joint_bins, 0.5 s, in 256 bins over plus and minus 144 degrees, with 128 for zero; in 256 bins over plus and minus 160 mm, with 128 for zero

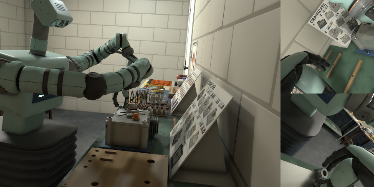R joints 98 1 -56 60 154 -122 -41, 366 171 978, 0 1 -100, -96 27 1, 28, tips 13 19 104, 18 60 106, 4 60 105. L joints -32 93 71 129 125 -90 54, 365 362 1092, 0 0 -100, -98 19 0, 66, tips 13 0 105, 20 -79 106, 5 -78 105. Torso joints 202. Camera 742 -872 1241, -26 95 -18, 96 28 6

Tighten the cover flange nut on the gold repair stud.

128 128 128 127 129 127 128 91 128 128 128 128 128 128 128 128 128 128 128 128 128 128 128 128 210 128 128 128 128 128 128 128 128 128 128
